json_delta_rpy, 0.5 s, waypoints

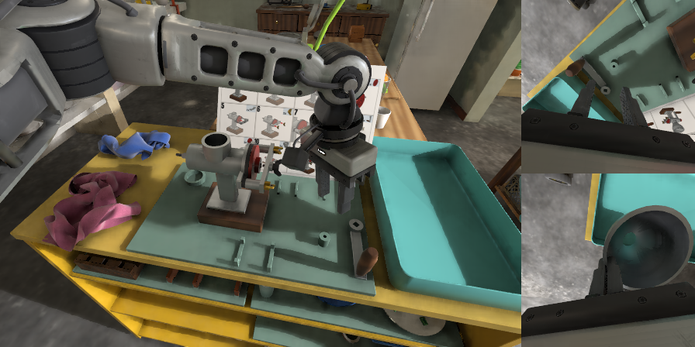R 393 -408 235, 6 2 -100, 90 43 6, 2. L 426 -57 157, -3 -17 -98, 78 62 -13, 40. Base. Camera 122 15 470, 73 13 -67, 18 -98 0

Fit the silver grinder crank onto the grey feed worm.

{"right": {"position": {"x": -0.1, "y": 0.0, "z": 1.0}, "rotation": {"roll": 0.2, "pitch": -0.3, "yaw": 0.0}, "grip": 0.00}, "left": {"position": {"x": 15.5, "y": -68.7, "z": -73.5}, "rotation": {"roll": 8.7, "pitch": -0.4, "yaw": 44.2}}}
